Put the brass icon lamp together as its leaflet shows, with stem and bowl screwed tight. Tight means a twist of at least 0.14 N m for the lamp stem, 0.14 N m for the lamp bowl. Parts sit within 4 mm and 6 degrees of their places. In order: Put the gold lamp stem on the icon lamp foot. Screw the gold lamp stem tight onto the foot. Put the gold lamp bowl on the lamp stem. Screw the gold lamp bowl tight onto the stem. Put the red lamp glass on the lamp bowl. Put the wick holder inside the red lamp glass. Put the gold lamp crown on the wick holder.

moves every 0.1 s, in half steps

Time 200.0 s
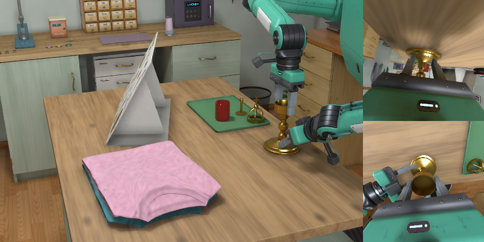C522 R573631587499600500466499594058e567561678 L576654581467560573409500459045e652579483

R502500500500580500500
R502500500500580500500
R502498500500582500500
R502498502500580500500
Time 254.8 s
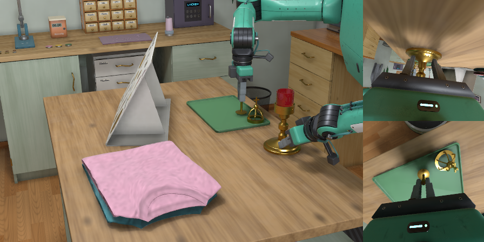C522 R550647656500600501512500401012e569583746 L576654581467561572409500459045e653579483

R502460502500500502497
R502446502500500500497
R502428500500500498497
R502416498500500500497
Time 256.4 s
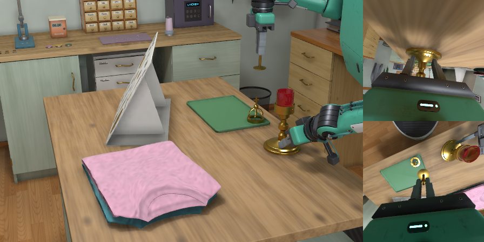C522 R561597624500600501512501401012e564555718 L576654581467561572409500459045e652579483

R528478420
R528482420
R528488420
R530494418498498500500
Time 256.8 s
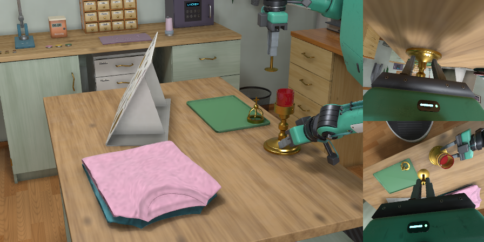C522 R567594606500600501512501401012e565551700 L576654581467561572409500459045e652579483

R530496418
R528498420
R523506431
R518514447e514498446
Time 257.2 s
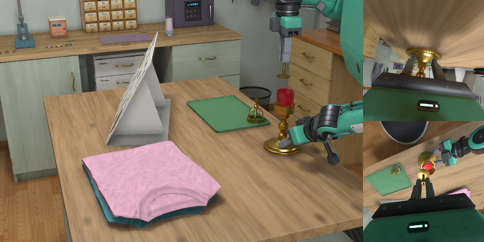C522 R572594591500600501513501401012e567551684 L576654581467561573409500459045e652579483

R513524468
R510530484
R505530495
R502524500
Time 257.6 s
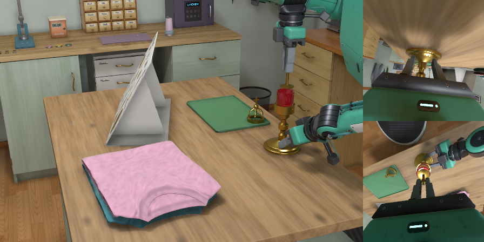C522 R573601586500600500513500401012e568553679 L576654581467561572409500459045e652579483

R502514502 L502510502
R502504502
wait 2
R500498502
R498500502 L502512500
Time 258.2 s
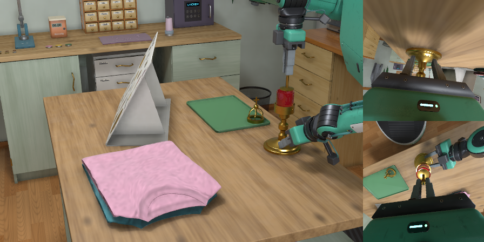C522 R573602587500600500513500401012e568554679 L576654581467561572409500459045e652579483

R497502503
R497504503
hold
hold
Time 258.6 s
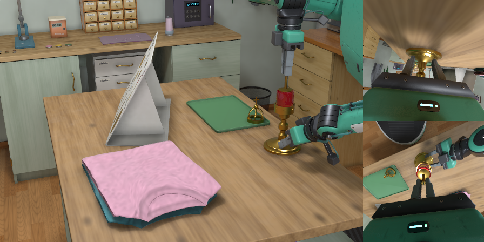C522 R573603587500600500513500401012e568554680 L576654581467561573409500459045e652579483

R502500500
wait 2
R502500502
R502502500
R500504500
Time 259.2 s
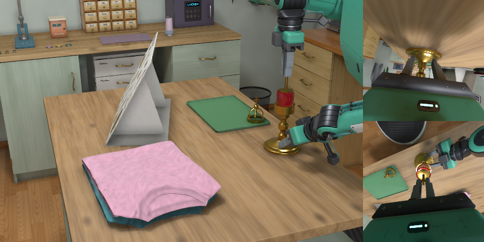C522 R573604587500600500513500401012e568554680 L576654581467561573409500459045e652579483

R500506500
R502506502
R502506502
R502508502
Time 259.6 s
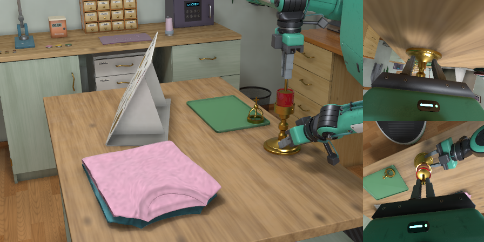C522 R573605587500600500513500401012e567555680 L576654581467561573409500459045e652579483

R503510503
R502510502
R502508502
R502508500
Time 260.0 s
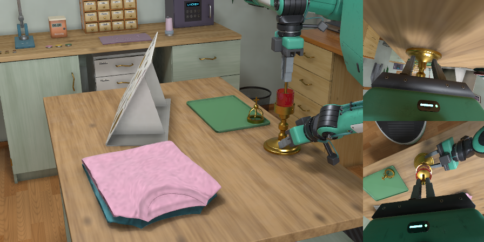C522 R573607587500600500513500401012e567556680 L576654581467561573409500459045e652579483

R500510500
R500510502
R502510502
R502510502
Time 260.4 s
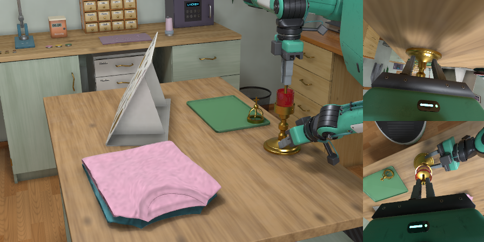C522 R573610587500600500513500401012e567557680 L576654581467561573409500459045e652579483

R502510500
R500510500
R500510500
R502510502
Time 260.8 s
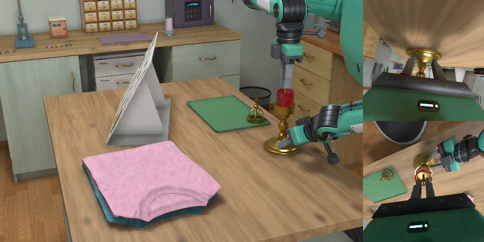C522 R573612587500600500513500401012e567559680 L576654581467561573409500459045e652579483

R502510502
R502510502
R502508500500500500497
R502508500500500500497
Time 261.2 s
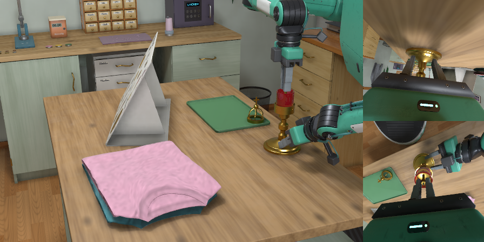C522 R573614587500600500513500401012e566560680 L576654581467561573409500459045e652579483

R500510502500500500497
R500510502500500500497
R500506502500500502497
R500504502500500502497
